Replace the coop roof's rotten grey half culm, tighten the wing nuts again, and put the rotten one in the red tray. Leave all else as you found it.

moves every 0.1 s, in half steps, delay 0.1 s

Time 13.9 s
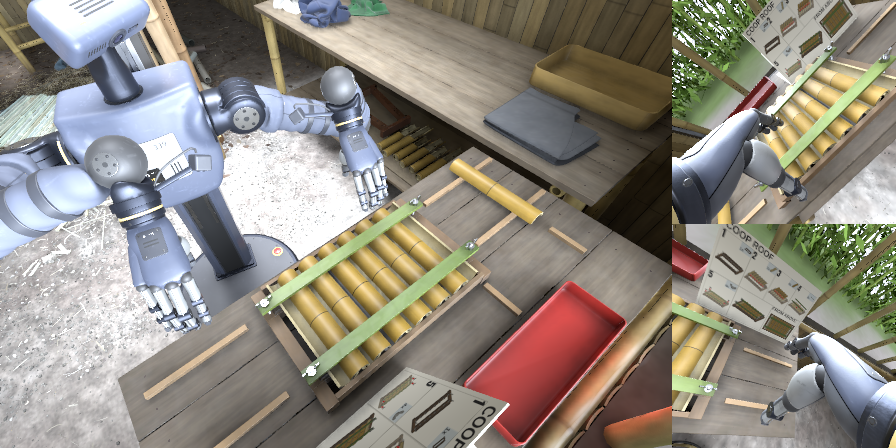C552 R434625317500600500541500409096t515488623i521606624m504606625r487607622l472604602e349596313 L500646389500600500460500591096t515512623i521394624m504394625r487393622l472396602e501656465

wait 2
Li501500500r500511501l500502501
Li502500500m501500500r500542494l502524507
Li502500500m502500500r502563467l506554496
Lr503549448l507560468
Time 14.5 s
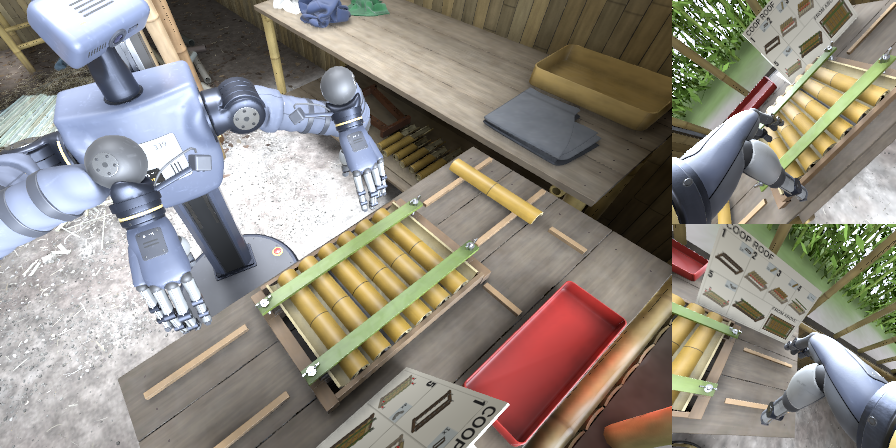C552 R434625317500600500541500409096t515488623i521606624m504606625r487607622l472604602e349596313 L500646389500600500460500591096t515512623i523395624m505394625r487425619l473412608e501656465

Ll505537455
Ll501510466
hold
Lr500500498l500498495
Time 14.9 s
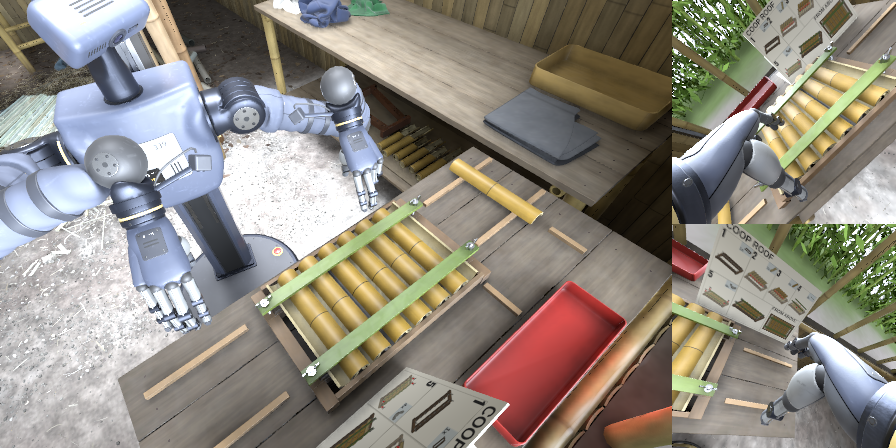C552 R434625317500600500541500409096t515488623i521606624m504606625r487607622l472604602e349596313 L500646389500600500460500591096t515512623i523394624m506394625r490460570l478462563e501656465

Lr500499496l501499497
Ri501500500r500489501l500498501
Ri502500500m501500500r500458494l502476507 Lr500500498l500500499
Rm502500500r502437467l506446496 Lr500500499
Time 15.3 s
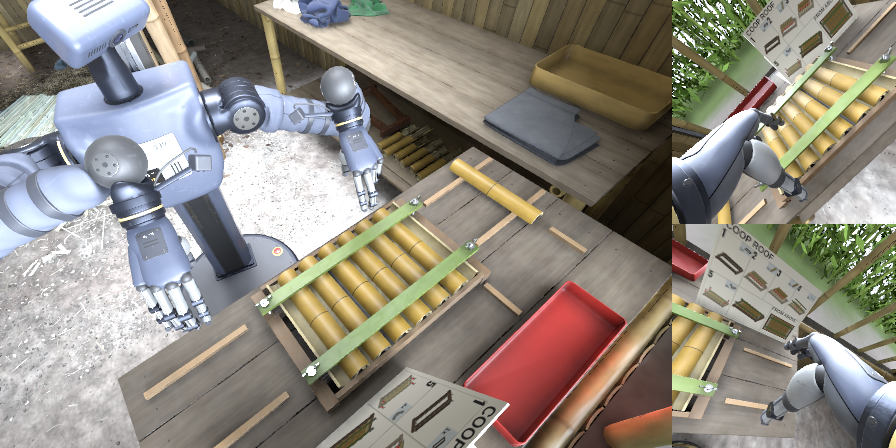C552 R434625317500600500541500409096t515488623i522605624m504606625r487598623l472602604e349596313 L500646389500600500460500591096t515512623i523394624m506394625r490460567l479461560e501656465

Rr503451448l507440468
Ri501500500r502479458l505463455
Rl501490466
hold
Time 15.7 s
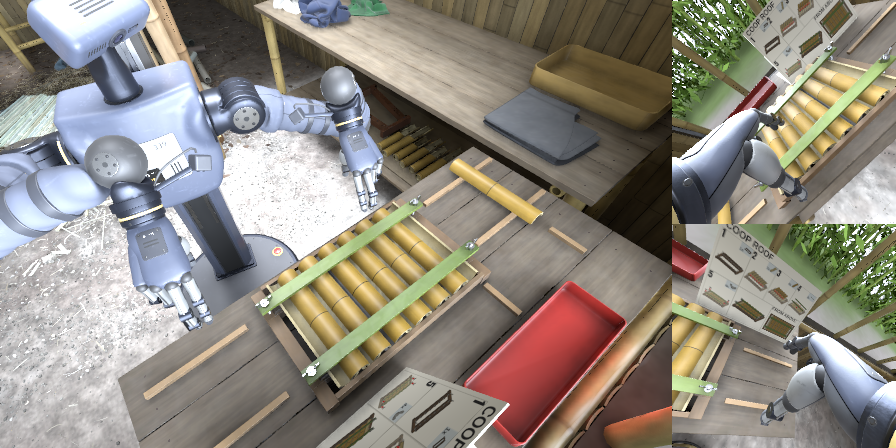C552 R434625317500600500540500409096t515488623i523605624m506606625r490539572l479537569e349596313 L500646389500600500460500591096t515512623i523394624m506394625r490460566l479461560e501656465

Rr500500498l500502495
Rr500500498l500501497 B500500502
Rr500500498l501500498 B500500507
Rr500500498 B500500515
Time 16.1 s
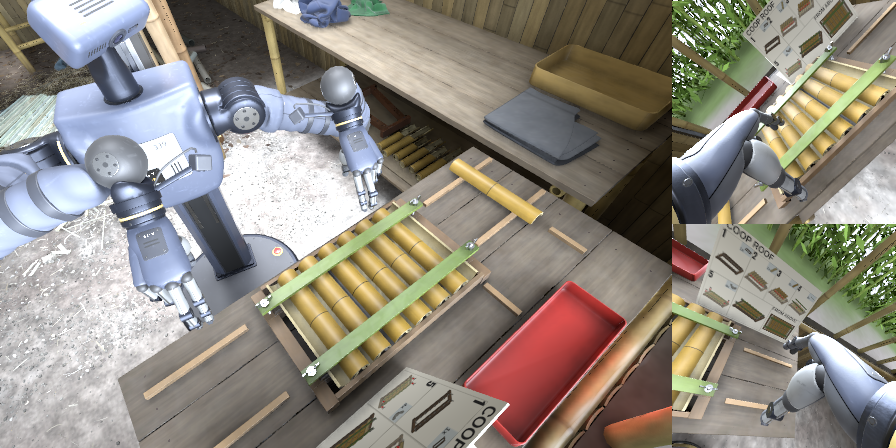C552 R434625317500600500541500409096t515488623i524605624m506606625r490539569l478539560e349596313 L500646390500600500459500591096t515512623i523394624m506394625r490460566l479461560e501656465

B500500522
L500500502 B500500529
Rr500501499 L500500502 B500500536
R500500502 B500500543
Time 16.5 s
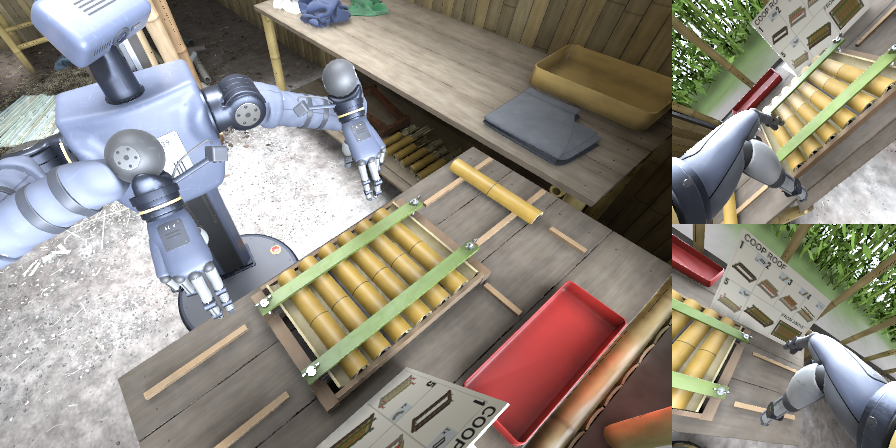C552 R442625321500600500547500412096t515488623i524605624m506606625r490539567l479539560e356596312 L503646399500600500453500588096t515512623i523394624m506394625r490460566l479461560e498656472

L500500502 B500500549
B500500555
B500500560
R502498502 B500500565
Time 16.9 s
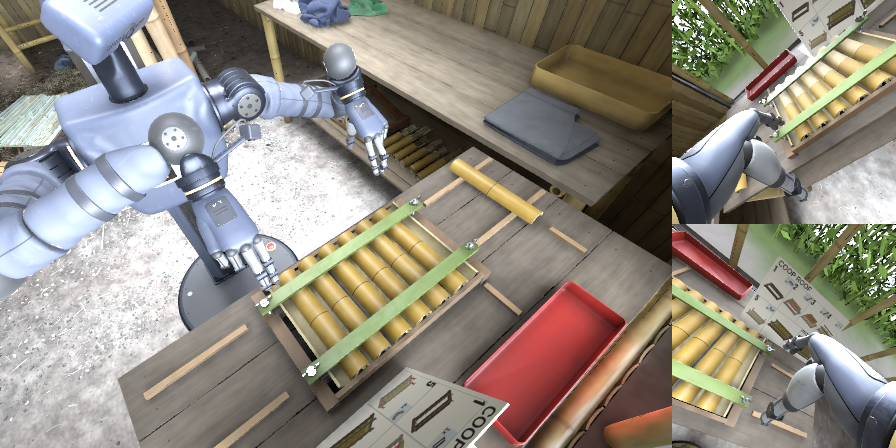C552 R460625335500600500562500422096t515488623i524605624m506606625r490540567l479539560e379596311 L506646422500600500438500579096t515512623i523394624m506394625r490460566l479461560e488657495

B500500569
L500500502 B500500573
B500500577
B500500580
